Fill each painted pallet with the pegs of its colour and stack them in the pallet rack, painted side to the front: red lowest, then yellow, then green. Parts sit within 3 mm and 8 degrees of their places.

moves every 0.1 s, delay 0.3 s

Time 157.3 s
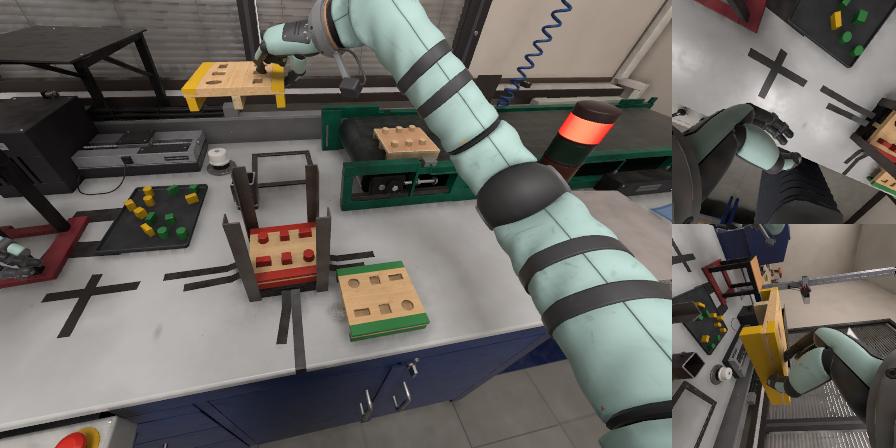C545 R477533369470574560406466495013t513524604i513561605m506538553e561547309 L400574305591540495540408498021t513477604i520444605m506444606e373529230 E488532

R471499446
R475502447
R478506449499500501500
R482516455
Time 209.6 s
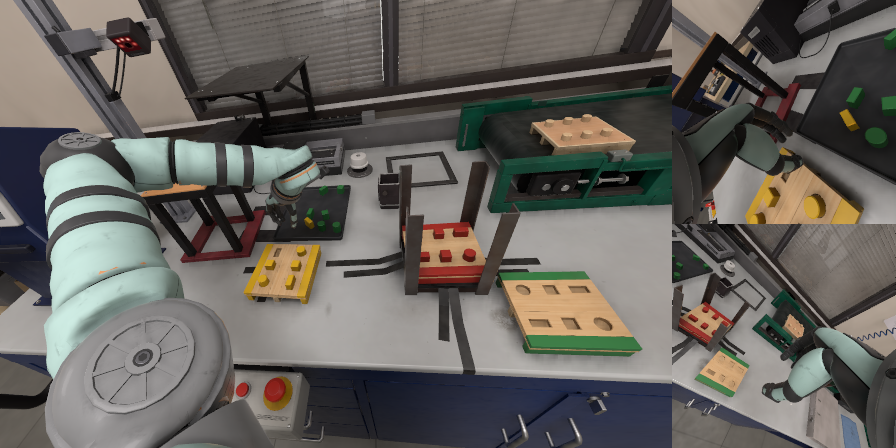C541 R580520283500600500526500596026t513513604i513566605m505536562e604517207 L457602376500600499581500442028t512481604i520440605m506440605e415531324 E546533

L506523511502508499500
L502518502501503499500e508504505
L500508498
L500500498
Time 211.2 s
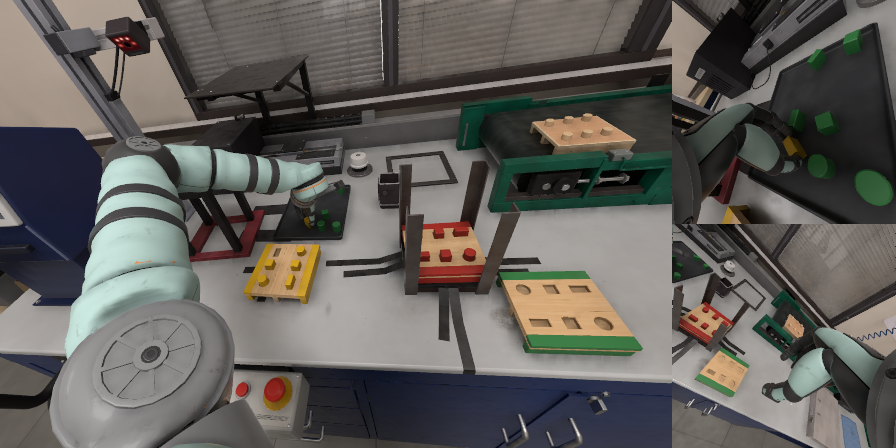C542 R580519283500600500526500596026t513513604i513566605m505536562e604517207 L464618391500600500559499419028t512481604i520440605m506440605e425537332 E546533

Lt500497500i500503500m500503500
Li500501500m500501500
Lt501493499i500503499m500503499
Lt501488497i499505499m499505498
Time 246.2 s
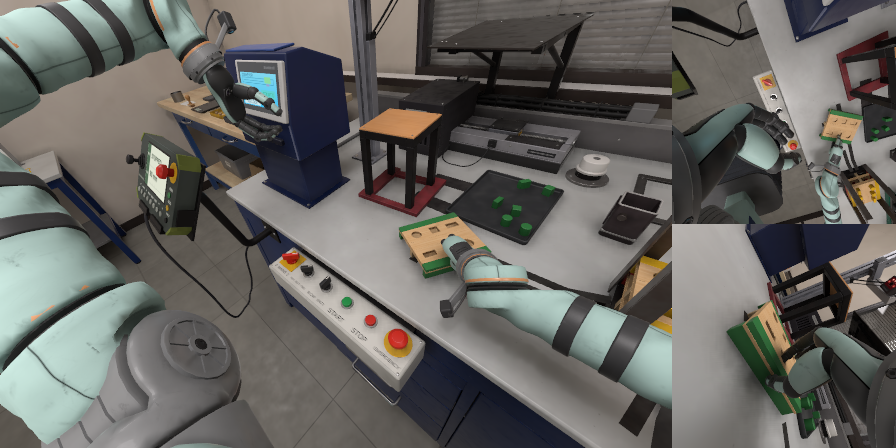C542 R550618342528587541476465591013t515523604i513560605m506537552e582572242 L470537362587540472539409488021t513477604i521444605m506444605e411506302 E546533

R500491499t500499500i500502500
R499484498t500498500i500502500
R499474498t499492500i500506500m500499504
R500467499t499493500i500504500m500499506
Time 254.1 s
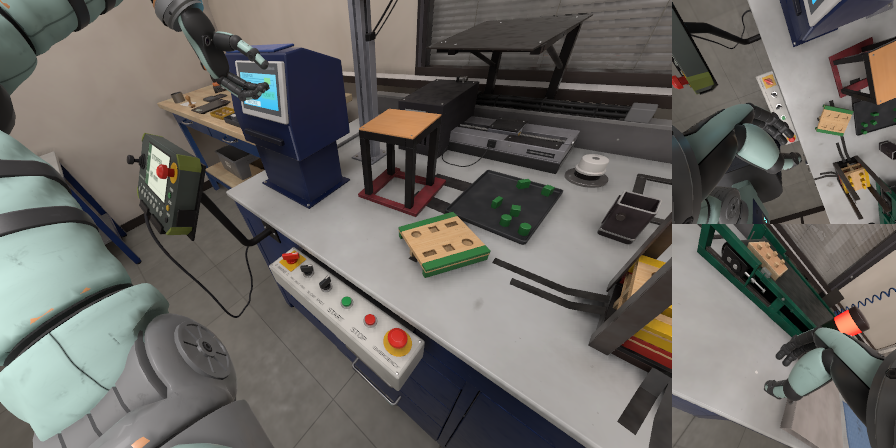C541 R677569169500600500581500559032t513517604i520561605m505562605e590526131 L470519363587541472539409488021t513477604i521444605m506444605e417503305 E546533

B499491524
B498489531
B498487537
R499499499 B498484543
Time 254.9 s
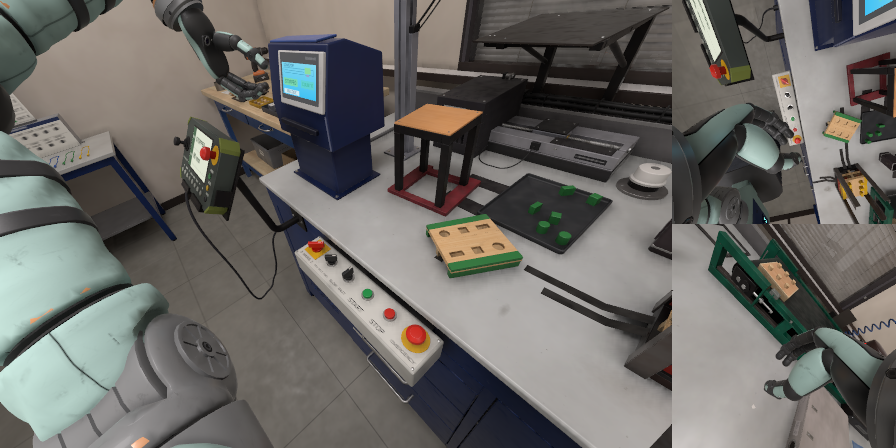C541 R677569169500600500581500559032t513517604i520561605m505562605e590526131 L470520363587540472539409488021t513477604i521444605m506444605e417503305 E546533

B497475567
B497474571
B497473575
B497472577
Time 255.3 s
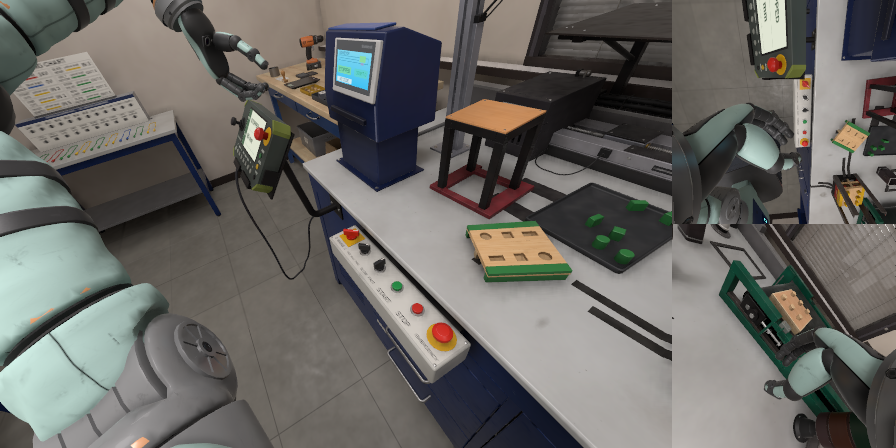C541 R677569169500600500581500559032t513517604i520561605m505562605e590526131 L469520363587540472539409488021t513477604i521444605m506444605e417503305 E546533

B497471579
B497470581
B497470582
B497470583
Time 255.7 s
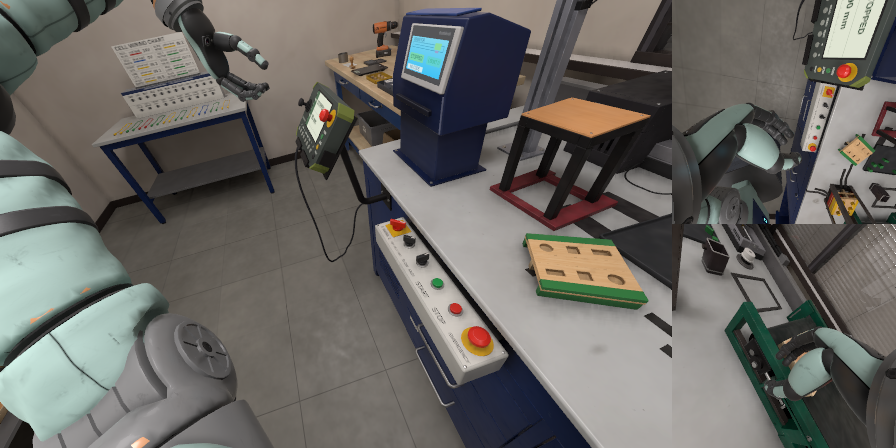C541 R677569169500600500581500559032t513517604i520561605m505562605e590526131 L470520363587540472539409488021t513477604i521444605m506444605e417503305 E546533

B497470583
B497470583
B496470581
B496471580
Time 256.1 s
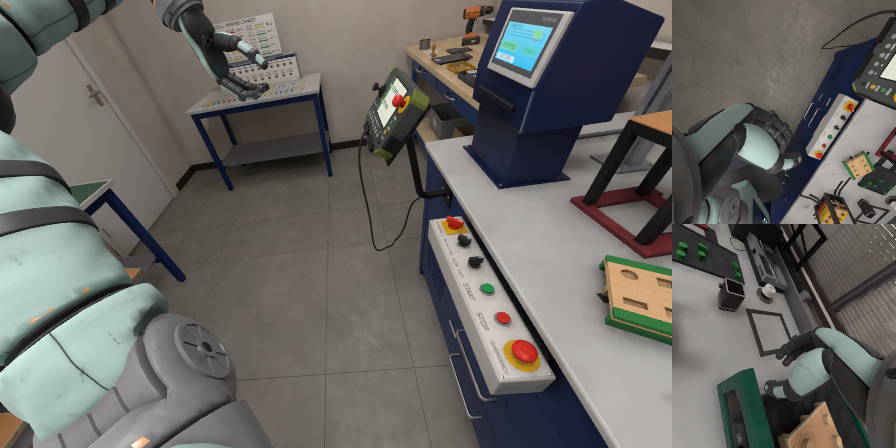C541 R677569169500600500581500559032t513517604i520561605m505562605e590526131 L470519363587540472539409488021t513477604i521444605m506444605e417503305 E546533

B497472578
B497473575
B497474572
B497475569
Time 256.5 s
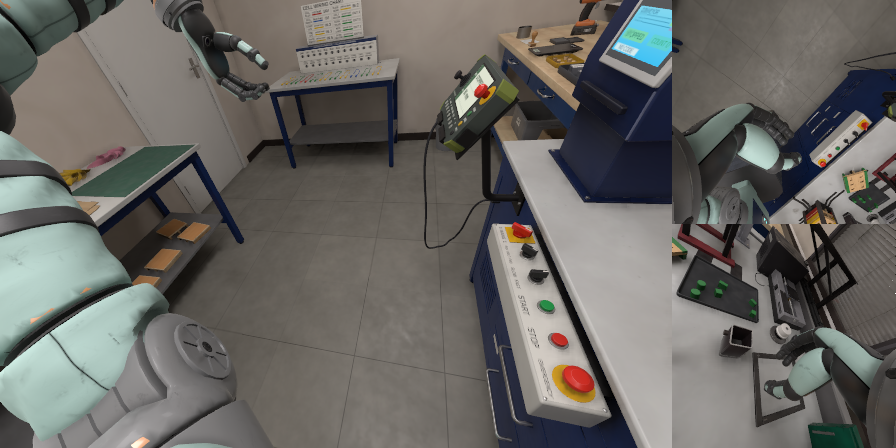C541 R677569169500600500581500559032t513517604i520561605m505562605e590526131 L469519363587540472539409488021t513477604i521444605m506444605e417503305 E546533

B497476565
B497478561
B498480556
B498481550
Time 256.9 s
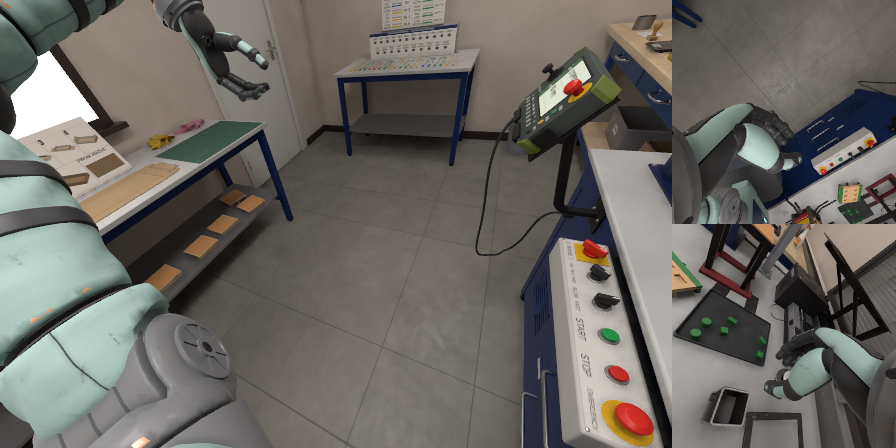C541 R677569169500600500581500559032t513517604i520561605m505562605e590526131 L470520363587540472539409488021t513477604i521444605m506444605e417503305 E546533

B498483545
B498486539
B498488533
B498490527
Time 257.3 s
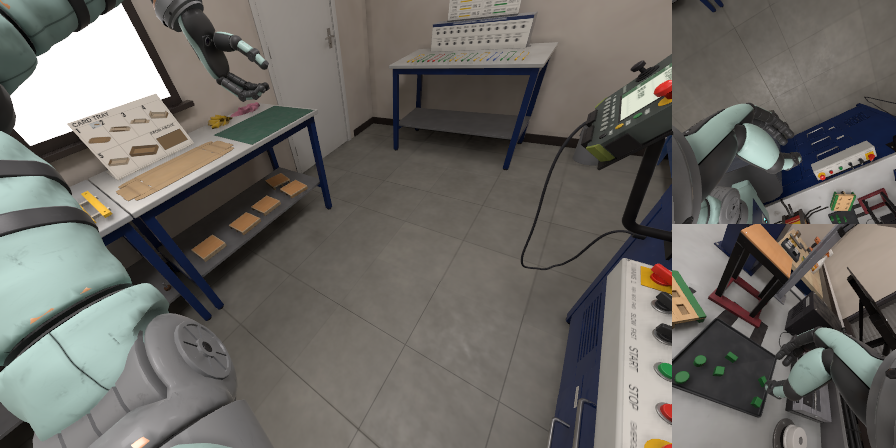C541 R677569169500600500581500559032t513517604i520561605m505562605e590526131 L470519363587540472539409488021t513477604i521444605m506444605e417503305 E546533

B499493520
B499495514
B499497507
hold
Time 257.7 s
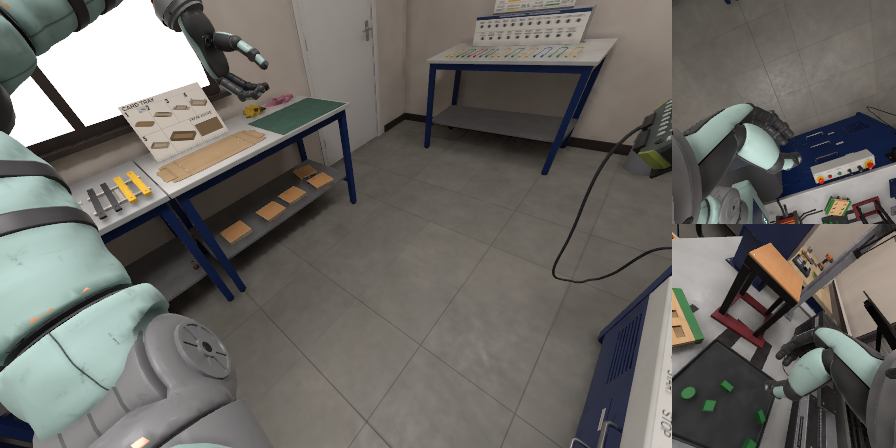C541 R677569169500600500581500559032t513517604i520561605m505562605e590526131 L469519363587541472539409488021t513477604i521444605m506444605e417503305 E546533

hold
hold
hold
hold
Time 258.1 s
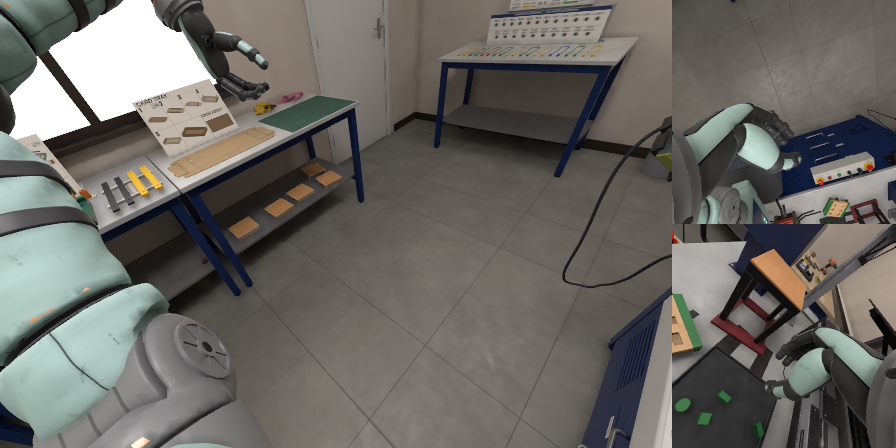C541 R677569169500600500581500559032t513517604i520561605m505562605e590526131 L469519363587541472539409488021t513477604i521444605m506444605e417503305 E546533

E499500
E486500
E463500
E432500
E402499
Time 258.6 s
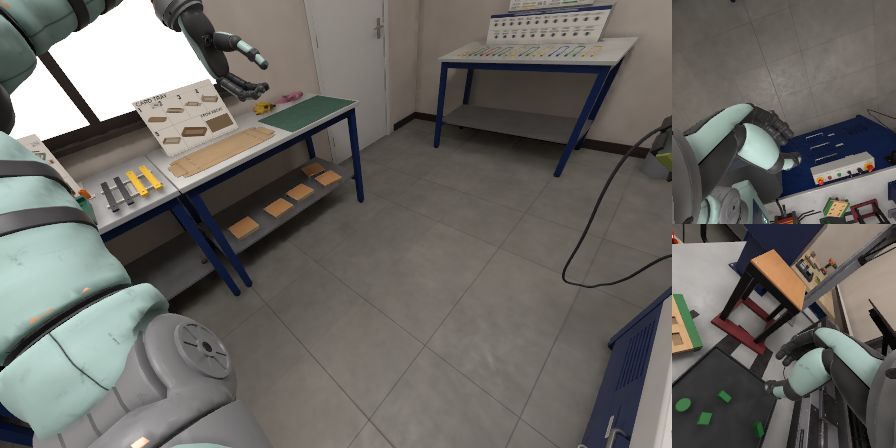C541 R677569169500600500581500559032t513517604i520561605m505562605e590526131 L469520363587541472539409488021t513477604i521444605m506444605e417503305 E546533

E376499
E357499
E345499
E342499
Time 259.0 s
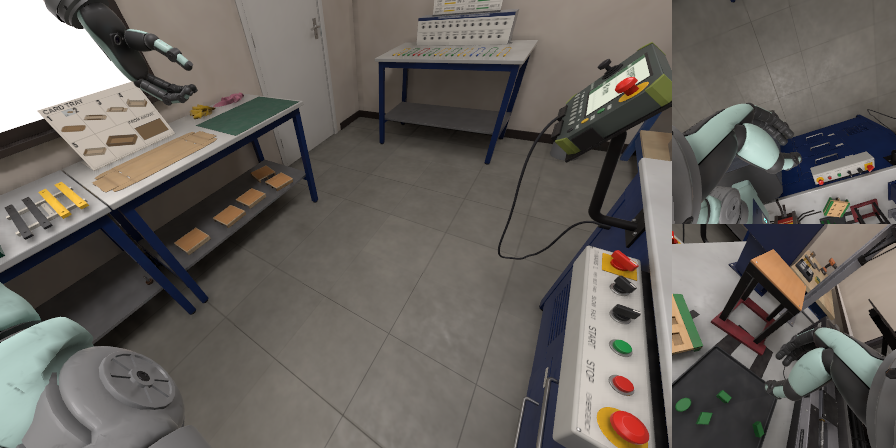C544 R686568213500600500564500577032t513517604i520561605m505562605e610525155 L437519351591541494540409498021t513477604i521444605m506444605e400502282 E531533

E347500
E362500
E384500
E412499
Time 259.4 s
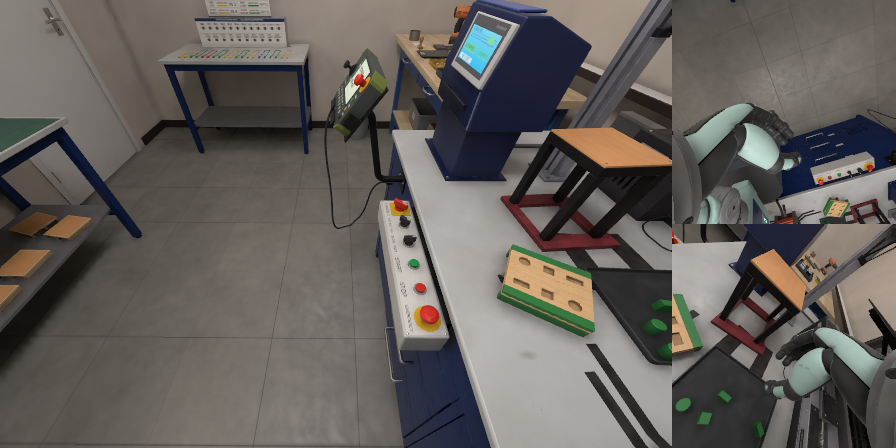C545 R656568327500600500505500600032t513517604i520561605m505562605e630525235 L374518288576541550534409522021t513477604i521444605m506444605e386501210 E494532

E444499
hold
hold
hold
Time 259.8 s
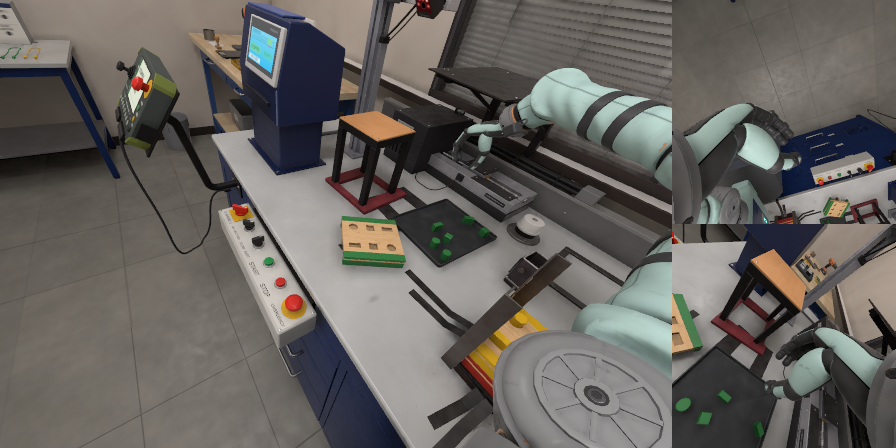C542 R582569392500600500453500588032t513517604i520561605m505562605e607526300 L360519214540541582518409537021t513477604i521444605m506444605e410502154 E462532

hold
hold
hold
R502506496500508500500
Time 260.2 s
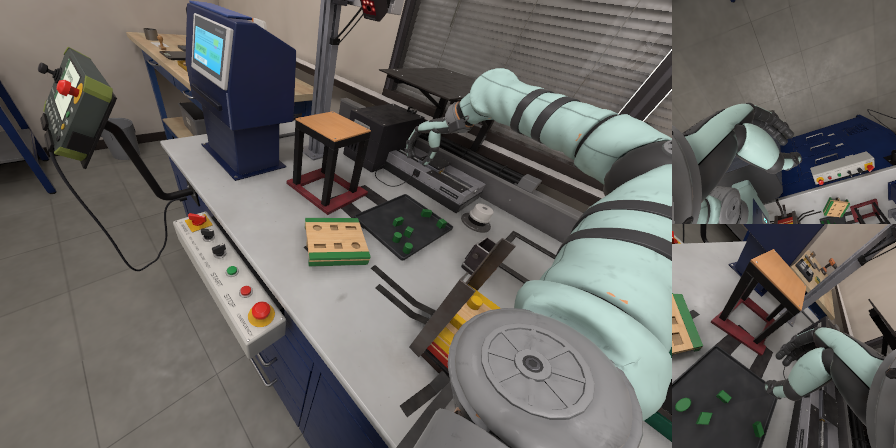C541 R565569399500600500445500583032t513517604i520561605m505562605e599526310 L362519200532541586514409538021t513477604i521444605m506444605e418503145 E457532

R505516493500516500500
R508524490500524500500
R508530488500531500500
R508534486500534500500
R509536486500536500500
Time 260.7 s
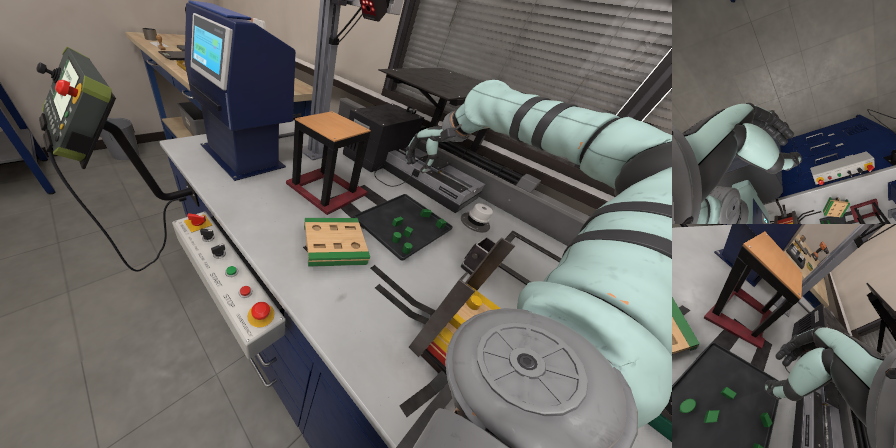C541 R566574397500600499460501592032t513517604i520561605m505562605e601525308 L362519200532541586514409538021t513477604i521444605m506444605e418503145 E457532

R509536486501536500500
R509536487501535500500
R508536488500533500500
R507536490500528500500
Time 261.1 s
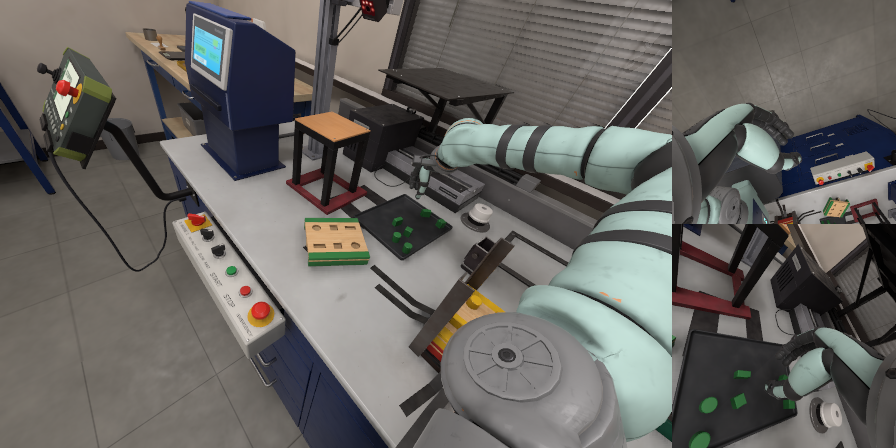C541 R570590391500600499512501599032t513517604i520561605m505562605e601522306 L362519200532541586514409538021t513477604i521444605m506444605e418503145 E457532

R505532494500517500500
R502526497500507499500
R501514498
R501503499
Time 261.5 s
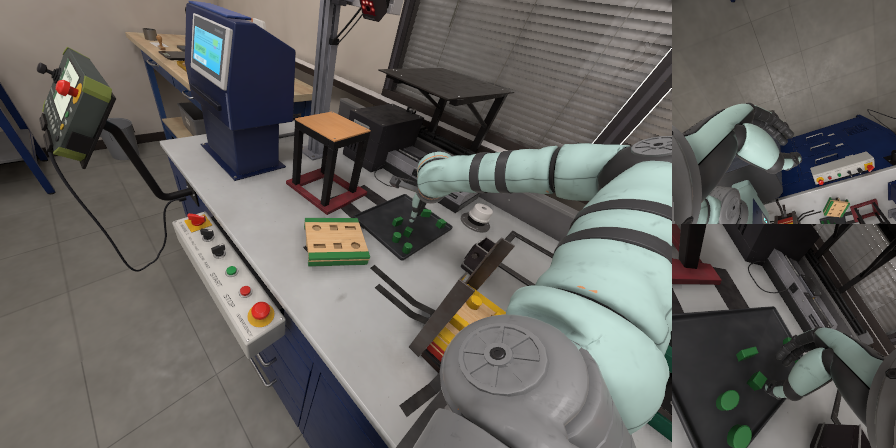C541 R573607387499600500553500585032t513517604i520561605m505562605e598526311 L362519200532541586514409538021t513477604i521444605m506444605e418503145 E457532

hold
hold
R501505499t500503500i500498500m500497500
R502511499t500505500i500492500m500495500
R502510499i500496500m500495500
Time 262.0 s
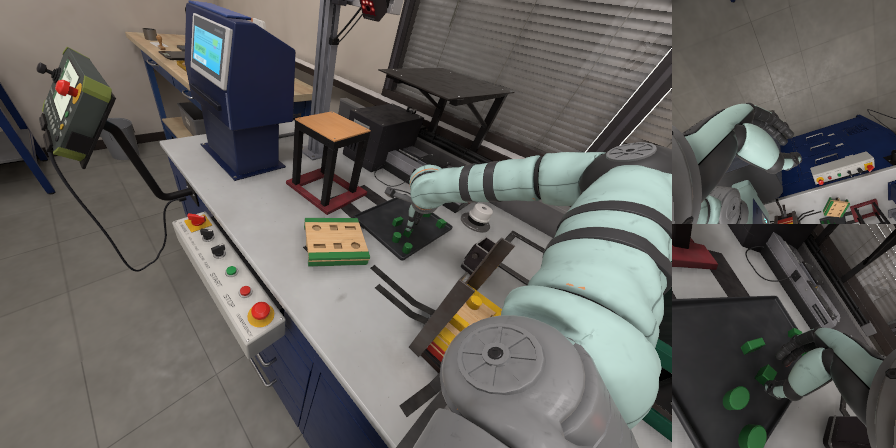C541 R574613386500600500556500583032t513517604i520561605m505562605e597529314 L362519200532541586514409538021t513477604i521444605m506444605e418503145 E457532

R501507500t500504500i500496500m500495500
Rt500503500i500496500m500495500
Rt500503500
Rt500503500
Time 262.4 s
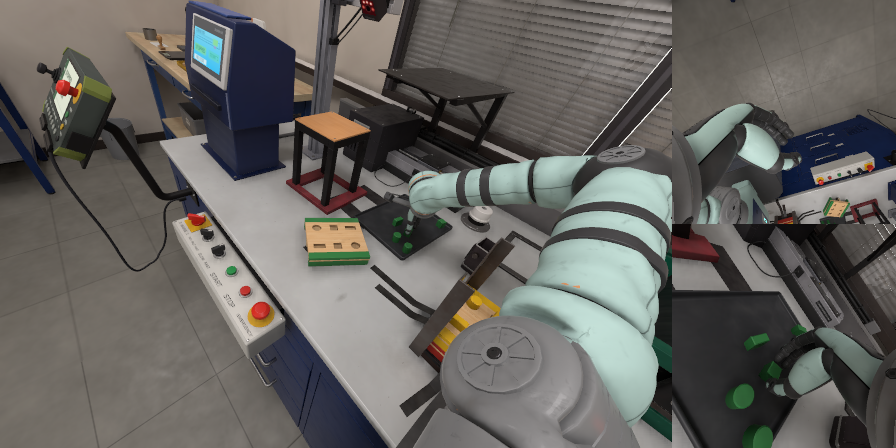C541 R574616386500600500556500583023t513521604i520556605m505557605e596531316 L362519200532541586514409538021t513477604i521444605m506444605e418503145 E457532

R501497499t500499500i499500500
R501486499t500505499i499498500m500497499
R499473498500499501500t501510497i499495498m500495497
R494464496500495500500t501513496i499494498m500494497
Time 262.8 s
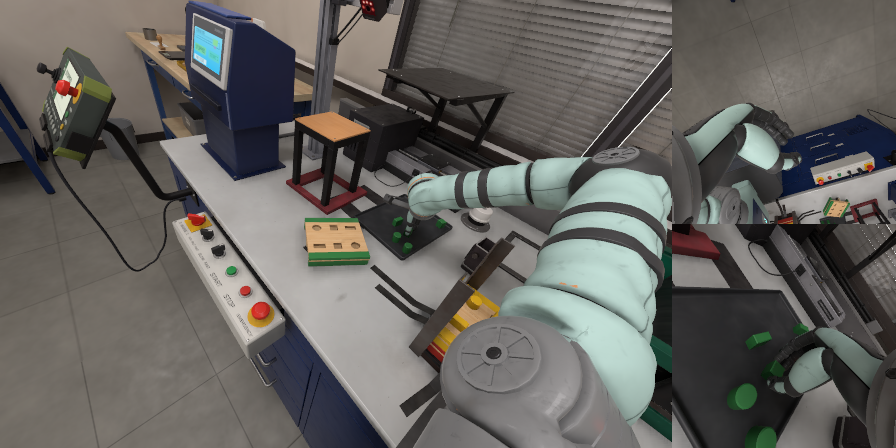C541 R574618386500600500556500583017t513523604i520553605m505553606e596531316 L362519200532541586514409538021t513477604i521444605m506444605e418503145 E457532

R485462492500491500500
R467475484500486500500t501512497i499494498m500494498
R452491476500482500500
R445498473500480500500
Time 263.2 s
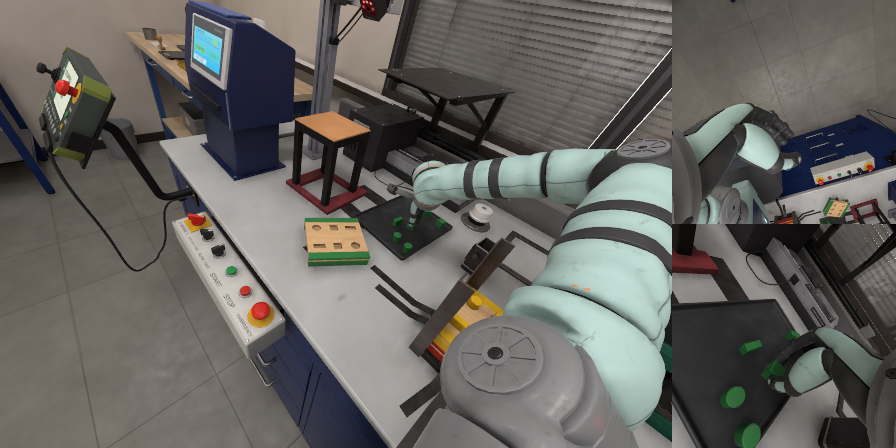C541 R573608386500600500553500585015t513525604i520552605m505552605e598527312 L362519200532541586514409538021t513477604i521444605m506444605e418503145 E457532

R444500473500479501500
R444500473499478501500
R444499472499478501500
R447500474500480501500
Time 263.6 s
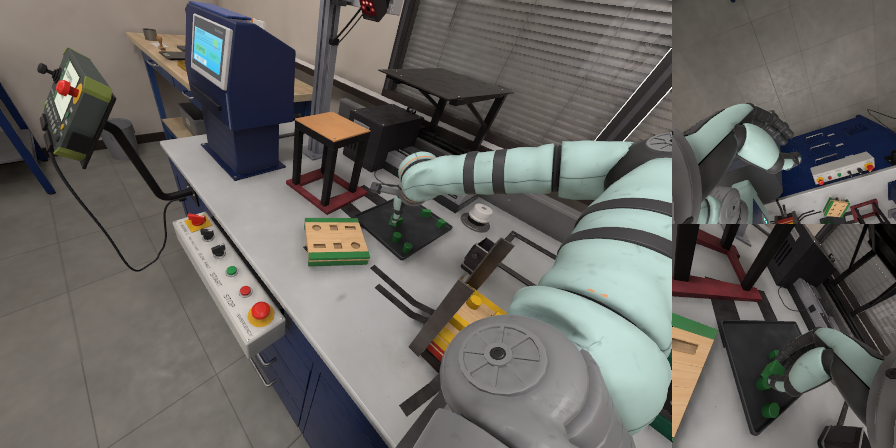C541 R554602377501600501530499595014t513525604i519552605m506552605e598524311 L362519200532541586514409538021t513477604i521444605m506444605e418503145 E457532

R454503478500482501500
R471511485499487501500
R488516493499493500500
R497511498
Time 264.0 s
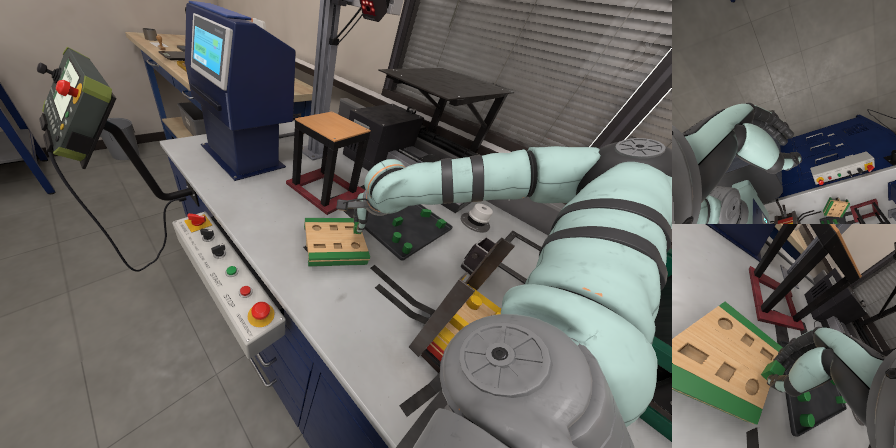C541 R529602366500600501498499600014t513525604i519552605m506552605e595530317 L362519200532541586514409538021t513477604i521444605m506444605e418503145 E457532

R500503499500499501500
hold
hold
hold
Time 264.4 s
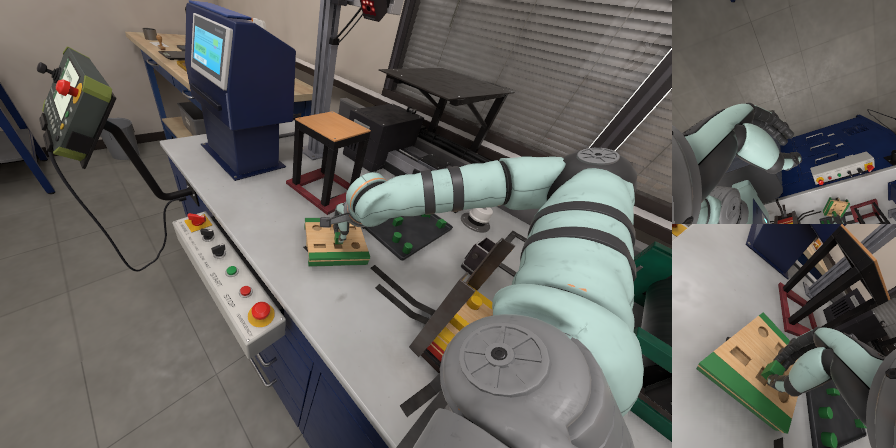C541 R521607362501600500485500599014t513525604i519552605m506552605e592535321 L362519200532541586514409538021t513477604i521444605m506444605e418503145 E457532

hold
R502499500
R502499501
hold
hold
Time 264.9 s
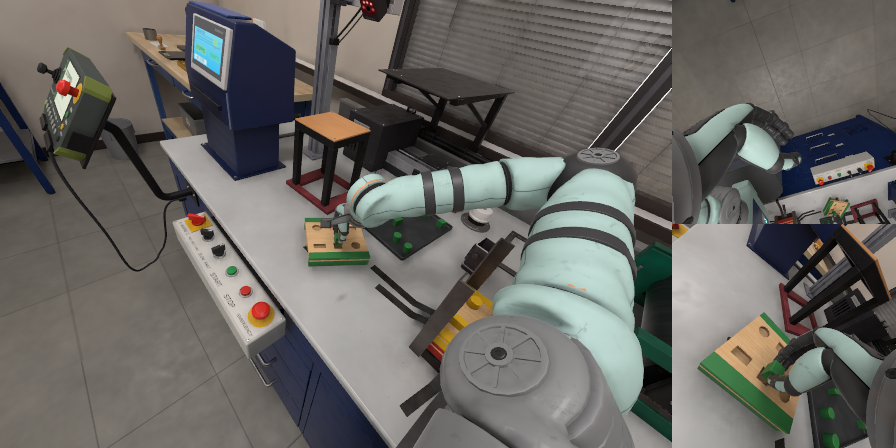C541 R521607362500600500485500599014t513525604i519552605m506552605e592535321 L362519200532541586514409538021t513477604i521444605m506444605e418503145 E457532

R502502499500499501500
R503506500499499502500
R502507500499499502500
R501506500
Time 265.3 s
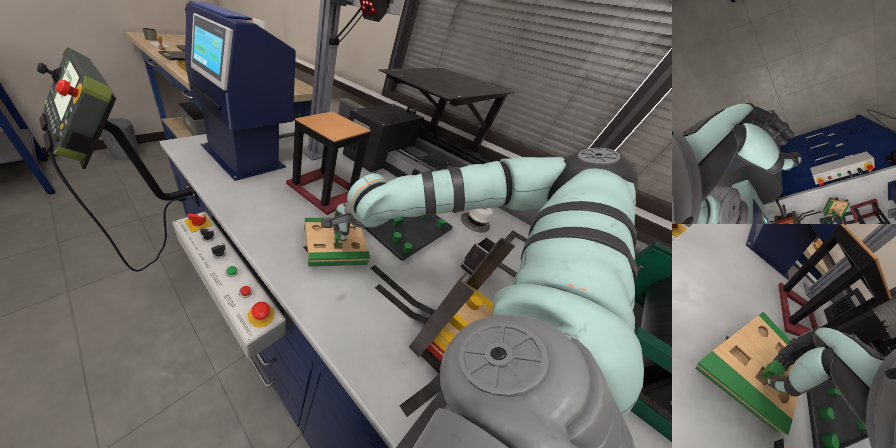C541 R521607362500600500485500599014t513525604i519552605m506552605e592535321 L362519200532541586514409538021t513477604i521444605m506444605e418503145 E457532

R500506499
R500505499
R501502499
hold
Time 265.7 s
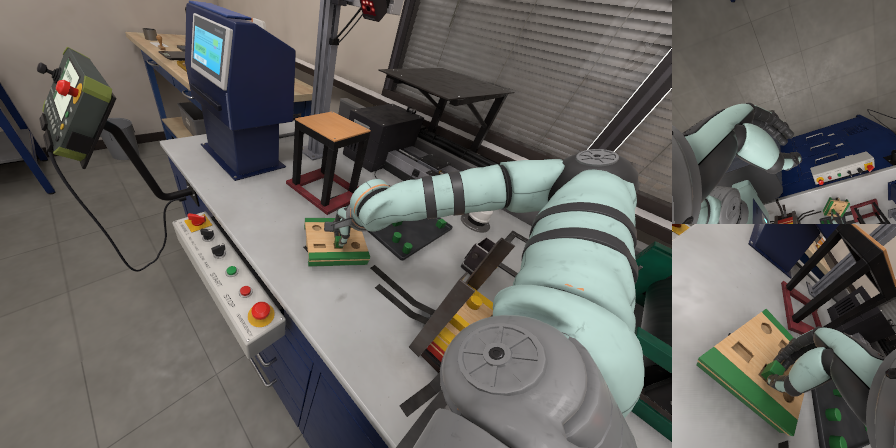C541 R522611362498600499484501599014t513525604i519552605m506552605e592535321 L362519200532541586514409538021t513477604i521444605m506444605e418503145 E457532

hold
Rt500509498i500496499m499496499
Rt500503500i500499500m500499500
Rt500499500i500501500m500501500
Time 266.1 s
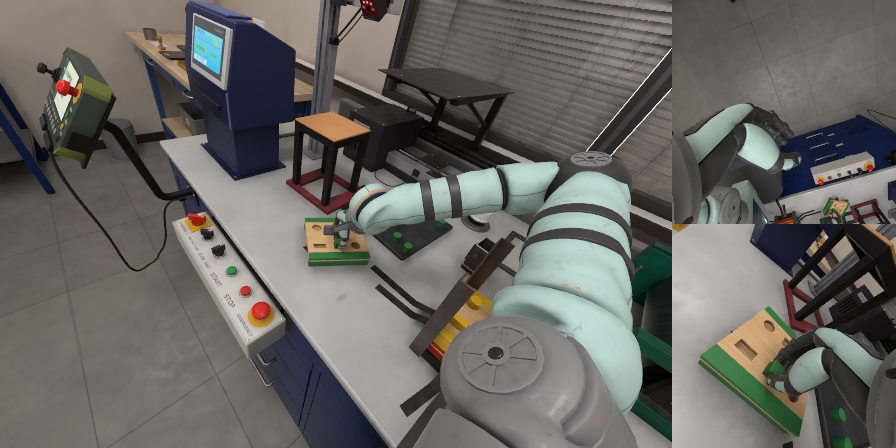C541 R522612362498600499483501599014t513525604i519552605m506552605e592536321 L362519200532541586514409538021t513477604i521444605m506444605e418503145 E457532

Rt500499500i500501500
Rt500498500i500502500m500502500
Rt500498500i500502500m500502500
Rt500495500i500506500m500507500
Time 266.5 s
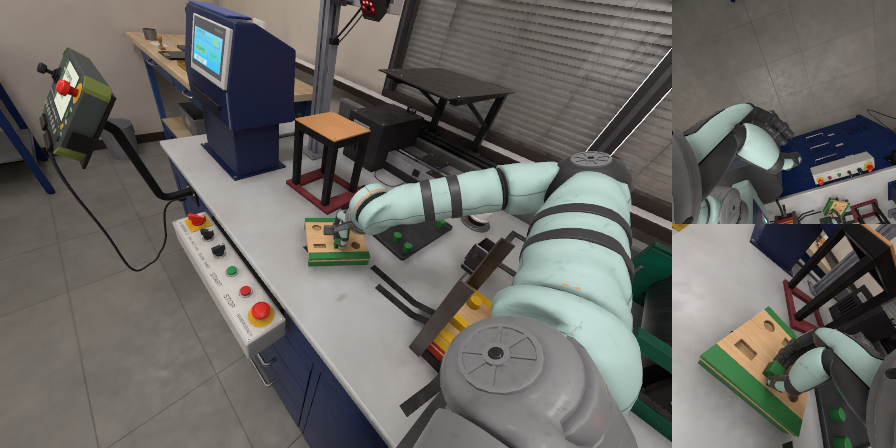C541 R522612362498600499484501599017t513524605i520553605m505553605e592536321 L362519200532541586514409538021t513477604i521444605m506444605e418503145 E457532

Rt500493500i500508500m500508500
Rm500507500
hold
hold
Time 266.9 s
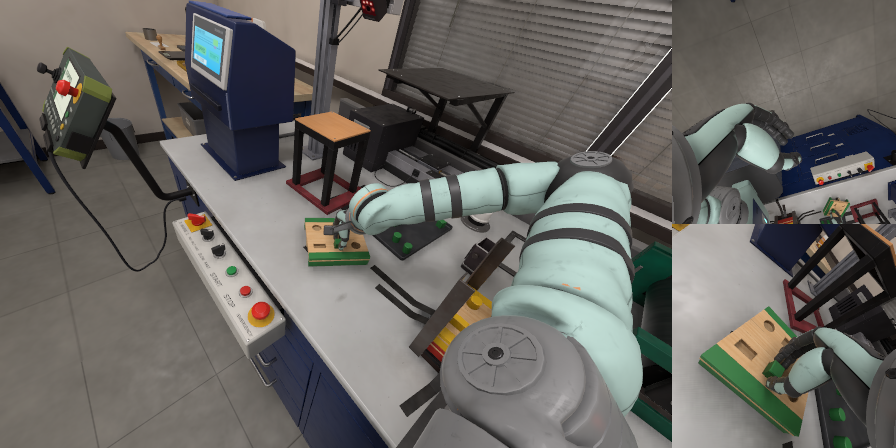C541 R522612362498600499483501599023t513521605i520556605m505556605e592536321 L362519200532541586514409538021t513477604i521444605m506444605e418503145 E457532

hold
R501497499
R501486500500501500500
R503474501500503500500
R517474506500509500500
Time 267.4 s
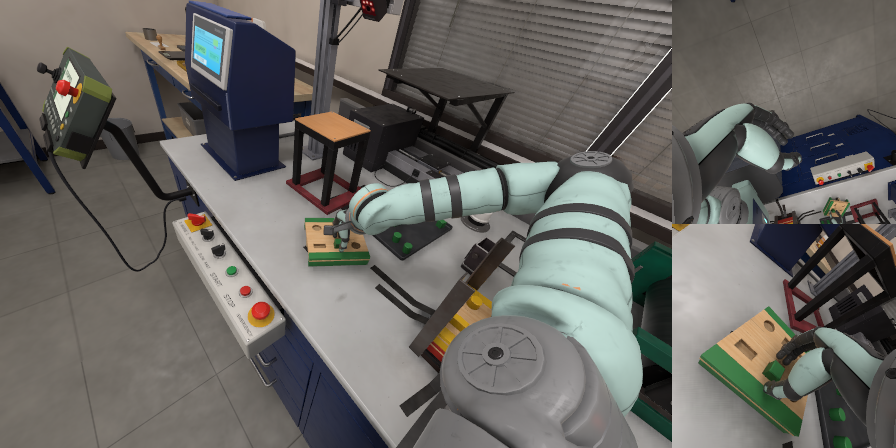C541 R522612362498600499483501599035t513516605i520563605m505563605e592536321 L362519200532541586514409538021t513477604i521444605m506444605e418503145 E457532

R534480513500515500500
R548488518500519500500
R555496522500521499500
R559499524500523499500
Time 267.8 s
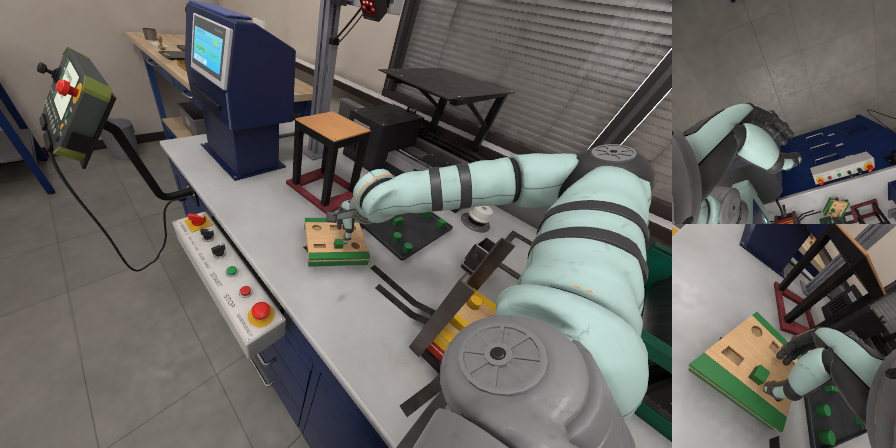C541 R525604364498600499490501600035t513516605i520563605m505563605e594531318 L362519200532541586514409538021t513477604i521444605m506444605e418503145 E457532

R557500523500523498500
R548508519501519498500
R536517514501515498500
R520522507500509499500
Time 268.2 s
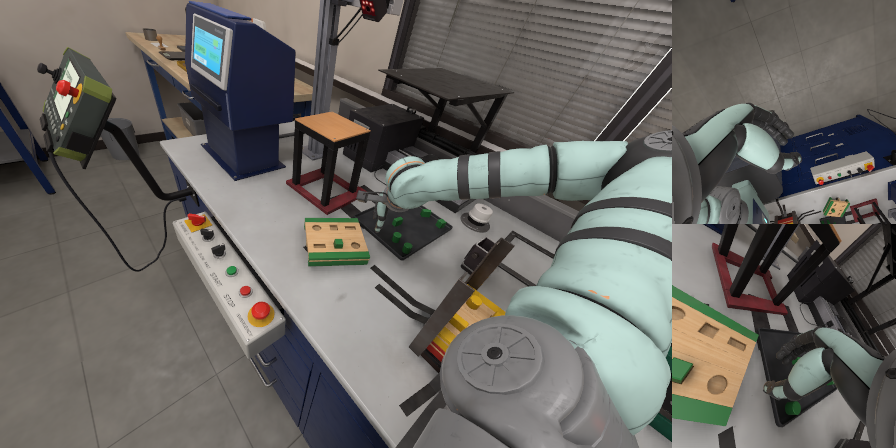C541 R548602373497600499522501598035t513516605i520563605m505563605e598523311 L362519200532540586514409538021t513477604i521444605m506444605e418503145 E457532

R507523502500504499500
R501514500
R500504499
hold
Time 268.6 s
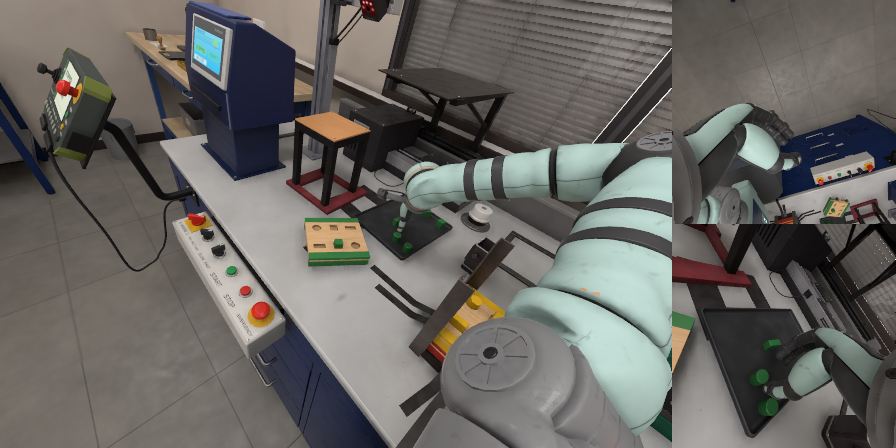C541 R564609379499600500543501590035t513516605i520563605m505563605e598525312 L362519200532541586514409538021t513477604i521444605m506444605e418503145 E457532

hold
hold
hold
R501505500t500506500i500495500m500494500
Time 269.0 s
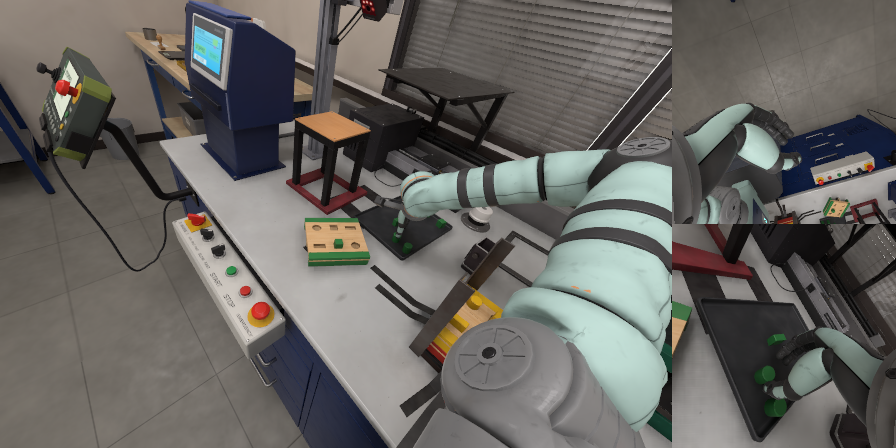C541 R564613379500600500545500590035t513516605i520563605m505563605e597527313 L362519200532541586514409538021t513477604i521444605m506444605e418503145 E457532

R501511500i500490500m500489500
R501511500t500506500i500495500m500495500
R501507499t500505500i500495500m500495500
R501503499t500505500i500497500m500497500
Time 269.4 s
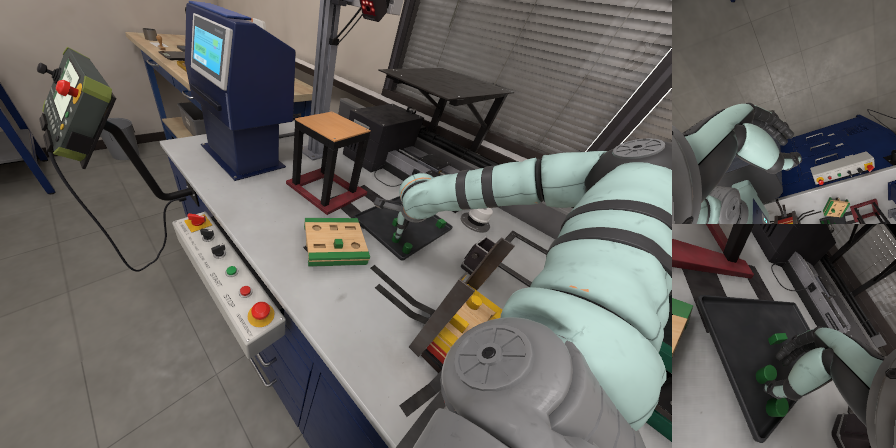C541 R564614379500600500544500590029t513518605i520560605m505560605e597528314 L362519200532541586514409538021t513477604i521444605m506444605e418503145 E457532

Rt500500499i500499500m500499500
Rt500505499i500498499m500498499
R500497499t501510497i499495498m500496498
R500488499t501513496i499494498m500495497
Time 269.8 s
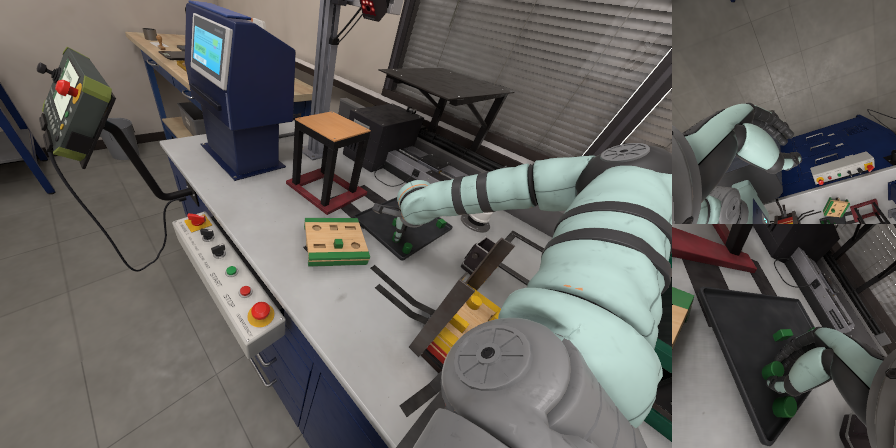C541 R564618380500600500544500590018t513523605i520554606m505553605e596530315 L362519200532541586514409538021t513477604i521444605m506444605e418503145 E457532

R500477499i499494498
R498466498t501509498m499496499
R493462495t501507499i499494499m499497500
R477473487
